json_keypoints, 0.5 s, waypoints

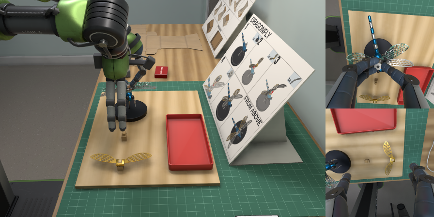R 492 -226 158, 0 0 -100, -1 -100 0, 126, tips 0 -75 146, 12 74 147, -12 74 147. L 499 -32 116, -1 1 -100, 100 -4 -1, 5, tips 0 11 144, 12 -10 146, -12 -12 146. Base. Camera 569 -835 544, 3 84 -54, 100 -4 0
{"right": {"points": [492.0, -226.4, 278.0, 492.5, -153.2, 158.1, 491.4, -299.3, 157.9], "thumb": [0.0, -74.9, 145.6], "index": [11.5, 73.6, 146.7], "middle": [-11.5, 73.6, 146.7]}, "left": {"points": [500.4, -32.2, 235.9, 511.8, -32.1, 115.8, 486.6, -31.0, 116.1], "thumb": [0.0, 11.1, 144.1], "index": [11.5, -10.4, 145.8], "middle": [-11.5, -12.1, 146.0]}, "base": [0.0, 0.0, 0.000]}

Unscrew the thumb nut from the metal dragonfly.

{"right": {"points": [491.4, -226.5, 278.2, 492.0, -153.3, 158.3, 490.8, -299.4, 158.0]}, "left": {"points": [500.5, -30.8, 237.3, 508.7, -27.8, 117.2, 489.9, -34.5, 117.4], "thumb": [0.0, -13.3, 130.2], "index": [11.5, 9.7, 135.5], "middle": [-11.5, 7.8, 136.8]}, "base": [-0.1, 0.0, 0.000]}
